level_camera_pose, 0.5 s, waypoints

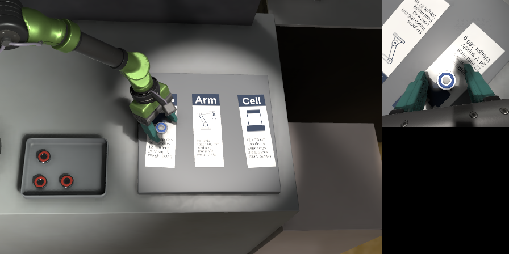R 42 1118 504, 34 90 -26, -60 0 -80, 62. Camera 1161, 9 91 41, 99 -10 0
R510779376534590474440500420062

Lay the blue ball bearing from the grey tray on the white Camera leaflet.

R508762379534590474440500420094
